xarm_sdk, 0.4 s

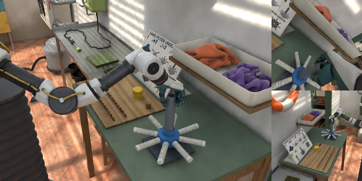R 526 -609 237, 0 -4 -100, 97 -26 1, 31, tips 15 24 124, 21 69 125, 4 70 125, -13 62 121, -28 65 109. Base. Camera -153 -1169 832, 56 64 -53, 75 -67 -1
arm.set_servo_cartesian([526.3, -608.6, 236.9, 179.2, 2.1, 75.1])
arm.set_gripper_position(274)
arm.move_thumb(15.3, 23.5, 124.0)
arm.move_index(20.5, 69.0, 125.3)
arm.move_middle(3.8, 69.9, 125.3)
arm.move_ring(-12.5, 62.5, 121.2)
arm.move_little(-28.0, 64.9, 109.4)
base.move(0.0, 0.0, 0.0)

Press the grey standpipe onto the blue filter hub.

arm.set_servo_cartesian([527.6, -607.7, 240.8, 179.6, 1.9, 75.2])
arm.set_gripper_position(142)
arm.move_thumb(17.6, 50.5, 115.2)
arm.move_index(20.0, 52.3, 120.5)
arm.move_middle(4.4, 58.5, 121.7)
arm.move_ring(-12.5, 62.4, 121.2)
arm.move_little(-28.0, 64.8, 109.4)
